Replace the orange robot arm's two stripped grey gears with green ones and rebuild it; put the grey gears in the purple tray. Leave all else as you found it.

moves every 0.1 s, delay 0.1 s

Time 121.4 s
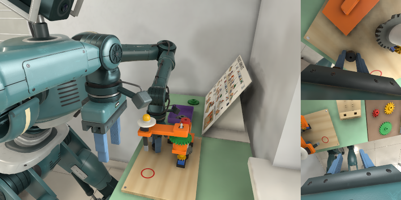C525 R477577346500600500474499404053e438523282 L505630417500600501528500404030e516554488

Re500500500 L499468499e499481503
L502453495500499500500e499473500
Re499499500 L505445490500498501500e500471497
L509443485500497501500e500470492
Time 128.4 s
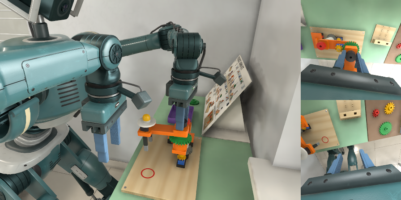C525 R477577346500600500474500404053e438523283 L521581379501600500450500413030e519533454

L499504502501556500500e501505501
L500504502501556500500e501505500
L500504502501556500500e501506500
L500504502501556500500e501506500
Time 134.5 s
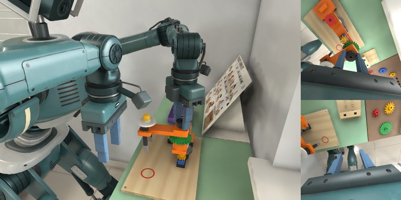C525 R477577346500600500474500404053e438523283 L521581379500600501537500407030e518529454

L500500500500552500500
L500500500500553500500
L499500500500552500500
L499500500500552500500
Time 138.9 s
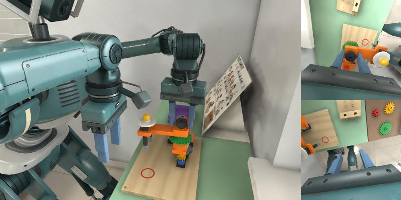C525 R477577346500600500474499404053e438523283 L520581379500600500402500522039e519537454

L500500500500445500500
L500500501500445499500e499493502
L500500501500445499500
L500500500500446500500
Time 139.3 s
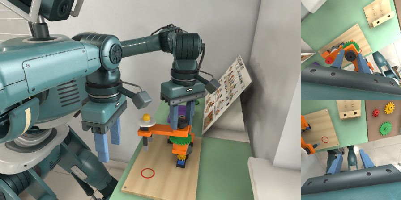C525 R477577346500600499474499404053e438523283 L520581379501600500417501444039e519535454

L501500499499446500500e499495501
L501500499499446500500
L500500501500446500500e498492501
L500500500500445500500
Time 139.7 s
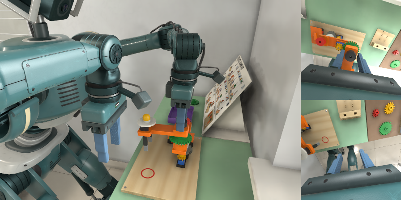C525 R477577346500600500474499404053e438523283 L521581379501600500482500402039e519532454

L500499500500445500500
L500500500500446500500e498492501
L500500500500446500500
L500500500500446500500
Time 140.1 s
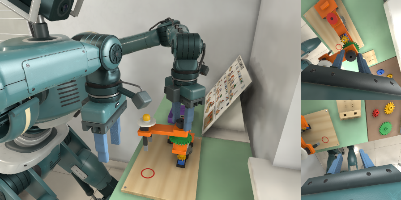C525 R477577346500600500474499404053e438523283 L521581379500600501559500419039e518529454

L500500500500449500500e497491501
L500500500499468500500
L500499500500488500500
L500500500500498500500
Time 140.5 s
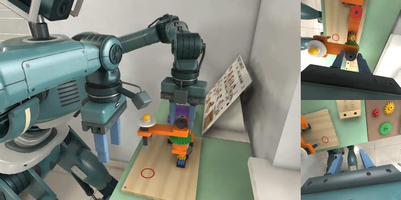C525 R477577346500600500474499404053e438523283 L521581379500600500594500466039e517526454

L500500500500500500483
hold
hold
hold
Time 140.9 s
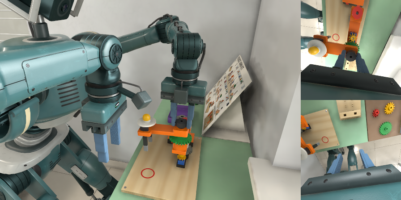C525 R477577346500600500474499404053e438523283 L521581379500600501594500466031e517526454

hold
hold
L500500500500523500500
L500500500500545500500
L500500500500554500500
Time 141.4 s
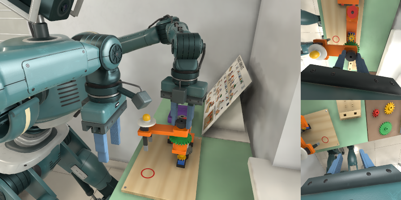C525 R477577346500600500474499404053e438523283 L521581379500600501584500446031e517527454

L500500499500555500500e502507500
L500500500500555500500
L500500500500554500500
L500500500500554500500e501505500
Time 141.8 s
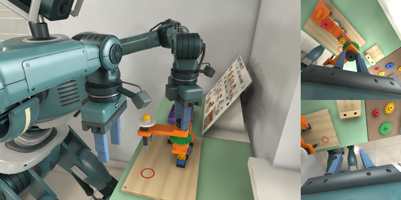C525 R477577346500600500474499404053e438523283 L521581379500600501520501402031e518530454

L499500500500555500500
L500501500500555500500
L500501500500555500500
L500500500500554500500e501504499
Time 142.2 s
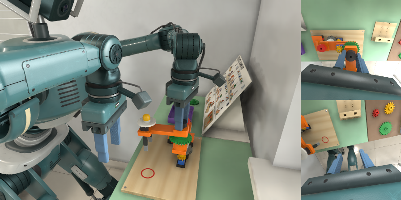C525 R477577346500600500474500404053e438523283 L521581379501600500443501418031e519533454

L500500500500555500500
L499500500500555500500
L499500500500554500500
L500500500500554500500e501504499
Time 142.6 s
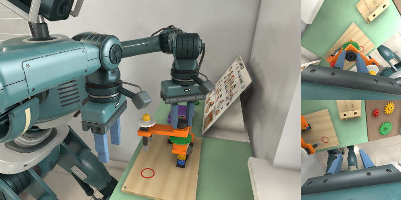C525 R477577346500600500474500404053e438523283 L520581379501600500401501485031e519536454

L500500500501554500500
L500500500501555500500
L500500500500555500500e500502499
L500500500500555500500
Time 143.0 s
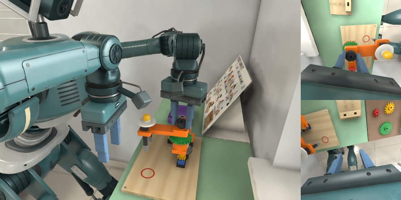C525 R477577346500600499474499404053e438522283 L520581379500600500415500552031e520538454

L500500500501555500500
L500500500500554500500
L500500500500554500500
L500500500501555500500e500501499
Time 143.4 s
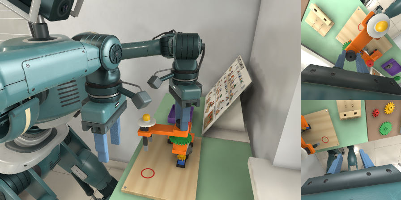C525 R477577346500600500474500404053e438523283 L521581380500600500489500599031e520540453

L500500500501554500500
L500500500500554500500
L500500500501555500500
L500500500501555500500e500501498
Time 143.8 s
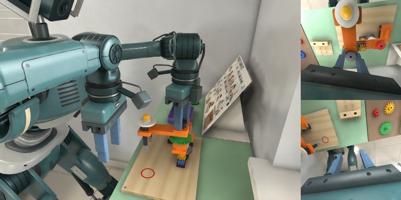C525 R477577346500600500474499404053e438523283 L521581380500600500564500577031e520541453

L500500500500551500500
L500500500500532500500
L500500500500512500514
L500500500500502500508
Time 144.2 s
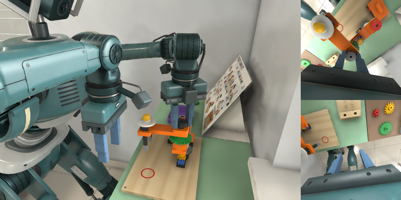C525 R477577346500600499474499404053e438523283 L521581380500600500596500528031e520542453

hold
hold
L500500500500496500500
L500500500500477500500
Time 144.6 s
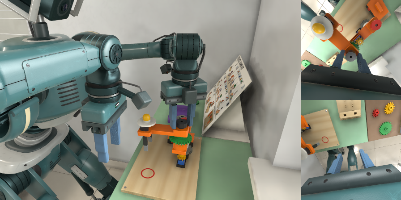C525 R477577346500600500474499404053e438523283 L521581380500600500596500528039e520543453

L500500500500457500500e500497501
L500500500500448500500
L500500500500446500500
L500501500500446500500e499494501
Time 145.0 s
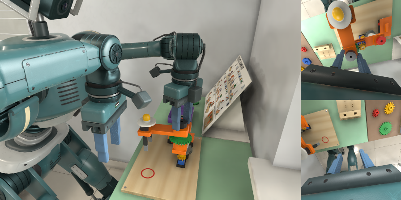C525 R477577346500600499474499404053e438522282 L521581380500600500562500579039e520542453

L501500501500446500500
L500500501500446500500
L500500500500446500500
L500501499500446500500
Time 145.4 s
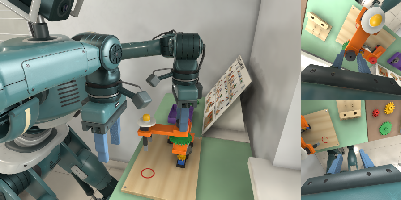C525 R477577346500600500474500404053e438523283 L521581380500600500496500600039e520540454

L500500499500446500500e499493500
L500500500500445500500
L500500500500445500500
L500500500500445500500
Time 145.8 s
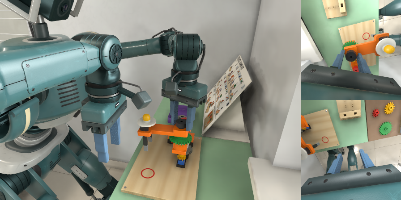C525 R477577346500600500474499404053e438523283 L521582380500600500419500558039e520538454

L499499500500445500500e499494500
L499499500500446500500
L500499500500446500500
L500500499500446500500e499494500
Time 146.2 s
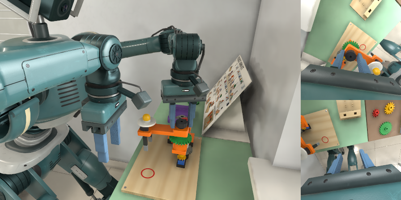C525 R477577346500600500474499404053e438523283 L520581379500600500402500481039e519536454

L500500500500446500500
L500500500500445500500
L500500500500445500500e498492501
L499500500500445500500
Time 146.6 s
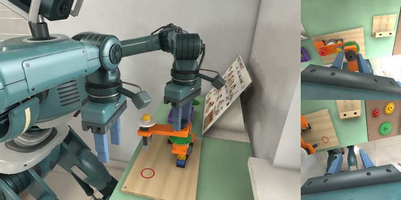C525 R477577346500600499474499404053e438523283 L521581379500600500445501416039e519534454

L499500500500446500500
L500500500499446500500
L500500500500445499500e498492501
L500500501500445500500
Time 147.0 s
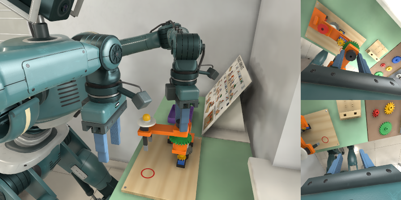C525 R477577346500600500474499404053e438523283 L520581379500600500512500401039e518531454

L500500500500446500500
L501500500500446500500e497490501
L500500499500449500500
L500500500500467500500
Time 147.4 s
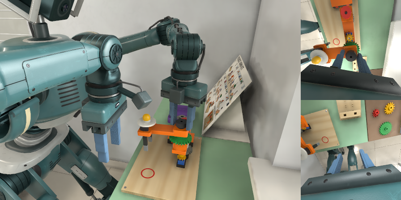C525 R477577346500600500474499404053e438523283 L521581379500600501580500440039e517528454

hold
hold
L500500500500500500483
hold
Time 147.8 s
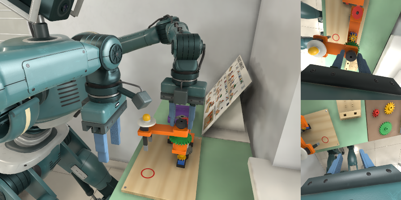C525 R477577346500600500474499404053e438523283 L521581379500600501594500466038e517526454

hold
hold
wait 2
L500501500500523500500
L500501500500545500500
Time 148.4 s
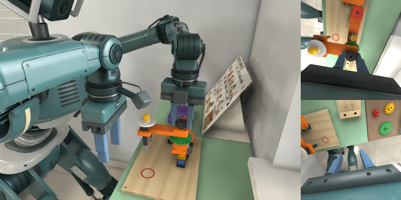C525 R477577346500600500474499404053e438523283 L521581379500600501594500466031e517526454

L500500500500554500500
L500500500500555500500e502506500
L500500500500555500500
L500500500500554500500
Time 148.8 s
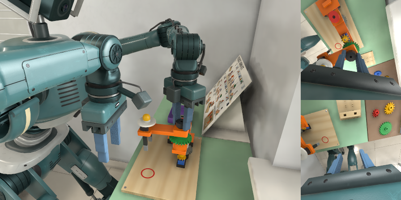C525 R477577346500600500474499404053e438523283 L521581379500600501557500418031e518530454

L500501500500554500500e501505500
L500501500500554500500
L500501500500555500500
L500500500500555500500
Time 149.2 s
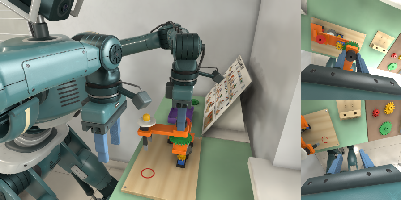C525 R477577346500600500474500404053e438523283 L521581379501600500470500405031e519532454

L500500500500554500500
L500500501500554500500e501504500
L500500501501555500500
L500500501501555500500
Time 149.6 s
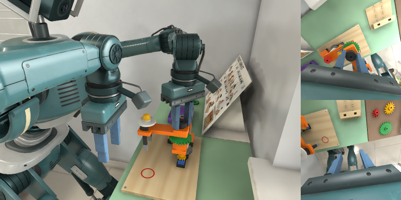C525 R477577346500600500474500404053e438523283 L520581379501600500410500456031e519536454

L500500501501555500500e501505499
L500500501501554500500
L500501500501554500500
L500501500501555500500e500503499
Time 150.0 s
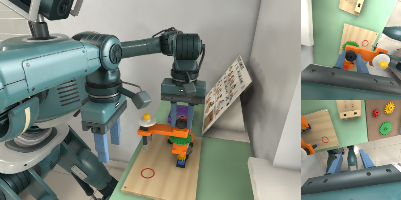C525 R477577346500600500474499404053e438522283 L520581379500600500406500534031e520538454

L500501500500555500500
L500501500500554500500
L500501500500555500500
L500501500500555500500e500501499
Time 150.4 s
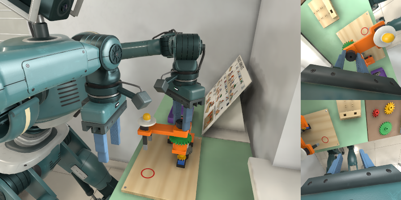C525 R477577346500600500474500404053e438523283 L520581380500600500451500587031e520540454

L500501500500554500500
L500500500500554500500
L500500500500555500500
L500500500500555500500e500500499
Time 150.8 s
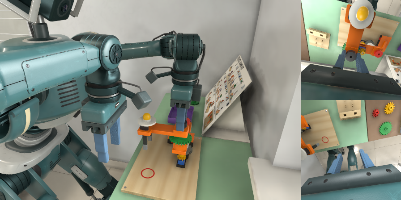C525 R477577346500600500474500404053e438523283 L521582380500600500539500592031e520541453

L500500500500554500500
L500500500500550500500
L500500500500532500500
L500500500500513500515
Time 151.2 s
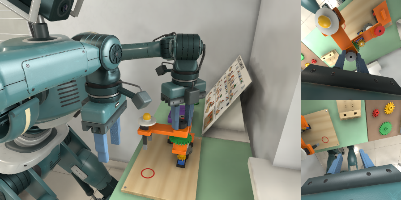C525 R477577346500600500474500404053e438523283 L521582380500600500589500546031e520542453

L500500500500502500508
hold
hold
L500500501500496500500
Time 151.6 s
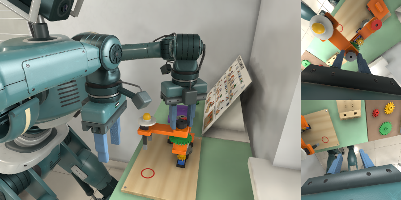C525 R477577346500600500474499404053e438523283 L521582380500600500596500528039e520543453

L500500501500478500500
L500500500500458500500
L500500500500448500500e500496501
L500501500500445500500
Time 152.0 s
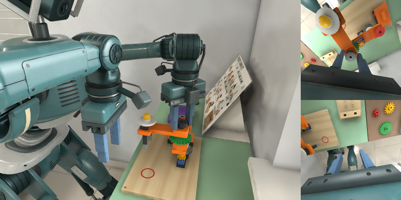C525 R477577346500600500474499404053e438523283 L521582380500600500583500556039e520543453

L500500500500445500500
L500501500500446500500e499494500
L500500500500446500500
L500500500500445500500
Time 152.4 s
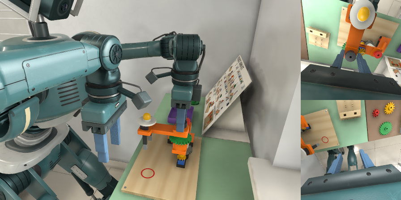C525 R477577346500600500474499404053e438523283 L521582380500600500516500599039e520541454

L500499500500446500500
L500500500500446500500
L500500500500445500500e499493500
L500500500500445500500
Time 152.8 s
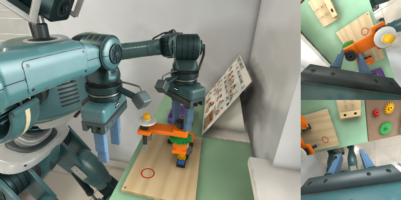C525 R477577346500600500474500404053e438523283 L521582380500600500440500580039e520540454

L500500500500445500500
L500500500500446500500
L500500500500446500500e499493501
L500500500500446500500
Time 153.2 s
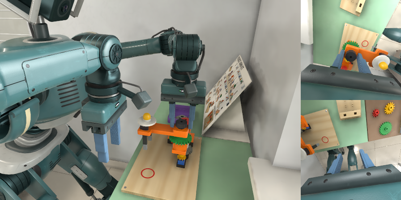C525 R477577346500600500474499404053e438523283 L520582380500600500402501522039e520538454

L500500500500445500500
L500500500500445500500
L500500500500445500500e499494501
L500500500500446500500
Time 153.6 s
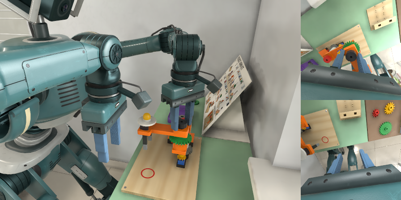C525 R477577346500600499474499404053e438523283 L521582379501600500423501436039e519535454

L500500500499446500500
L500500500500445500500e498493501
L500500500500445500500
L500500499500446500500
